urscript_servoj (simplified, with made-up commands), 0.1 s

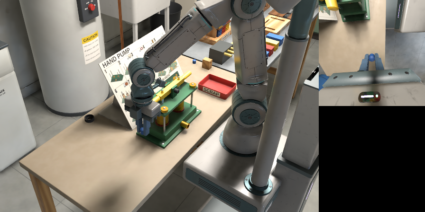R joints -30 5 21 126 -3 49 139, 296 274 187, 0 0 -100, -100 -5 -1, 17. Torso joints 505. Base. Camera -292 920 965, 49 -61 -61, -78 -63 0
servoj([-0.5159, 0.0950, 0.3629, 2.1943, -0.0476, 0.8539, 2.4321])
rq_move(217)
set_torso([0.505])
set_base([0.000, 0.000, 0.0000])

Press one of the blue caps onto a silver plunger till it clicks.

servoj([-0.4476, -0.0059, 0.3172, 2.1793, -0.0031, 0.9672, 2.2910])
rq_move(254)
